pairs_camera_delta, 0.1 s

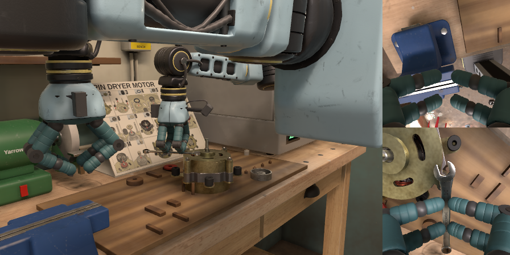R -41 67 810, 0 98 19, -18 19 -97, 3, tips 19 -9 109, 19 10 109, -19 9 109, -19 -9 109. L -164 69 490, 0 98 18, 84 -10 53, 10, tips 19 13 109, 19 -13 109, -19 -13 109, -19 13 109. Base. Camera 318, 0 -98 -18

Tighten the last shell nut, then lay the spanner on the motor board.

R: position x=-2 y=+27 z=-52 rotation rx=-0.6 ry=-19.9 rz=-3.7 grip=-3 thumb thumb_x=+0 thumb_y=+6 thumb_z=-5 index index_x=+0 index_y=-9 index_z=-6 middle middle_x=+0 middle_y=-10 middle_z=-9 ring ring_x=+0 ring_y=+8 ring_z=-6 | L: position x=+0 y=+0 z=+0 grip=-1 thumb thumb_x=+0 thumb_y=+0 thumb_z=+0 index index_x=+0 index_y=+0 index_z=+0 middle middle_x=+0 middle_y=+1 middle_z=-1 ring ring_x=+0 ring_y=-1 ring_z=+0 | base forward=+0 left=+0 turn_left=+0.0
